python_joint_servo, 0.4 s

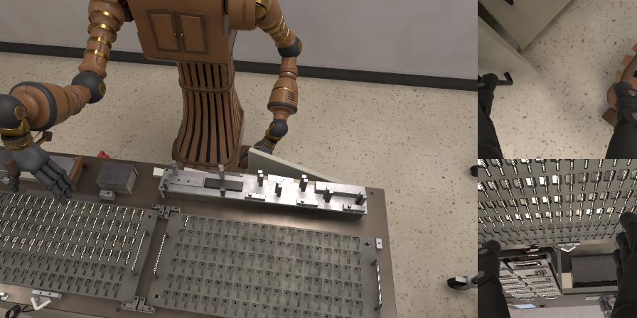R joints 65 0 67 0 -112 -90, 762 -230 981, 34 1 -94, -1 100 1, 126, tips 0 -75 145, 23 74 147, 0 74 147, -23 74 147. L joints -31 24 100 55 -47 25, 318 271 477, 36 -43 -83, -78 -63 -2, 126, tips 0 75 145, 23 -101 130, 0 -74 146, -23 -103 129. Torso joints 611. Camera 1098 355 1758, -54 -9 -84, -14 99 -2
right.servo_j([1.127, -0.008, 1.171, 0.004, -1.953, -1.569])
right.gripper.move(0.126)
right.move_thumb(0.000, -0.075, 0.145)
right.move_index(0.023, 0.074, 0.147)
right.move_middle(0.000, 0.074, 0.147)
right.move_ring(-0.023, 0.074, 0.147)
left.servo_j([-0.540, 0.414, 1.739, 0.957, -0.829, 0.430])
left.gripper.move(0.126)
left.move_thumb(0.000, 0.075, 0.145)
left.move_index(0.023, -0.101, 0.130)
left.move_middle(0.000, -0.074, 0.146)
left.move_ring(-0.023, -0.103, 0.129)
torso.move(0.611)

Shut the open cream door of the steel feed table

right.servo_j([1.126, -0.008, 1.172, 0.004, -1.954, -1.569])
left.servo_j([-0.328, 0.318, 1.610, 0.908, -0.915, 0.425])
left.move_thumb(0.000, 0.076, 0.145)
left.move_index(0.023, -0.104, 0.127)
left.move_ring(-0.023, -0.102, 0.129)
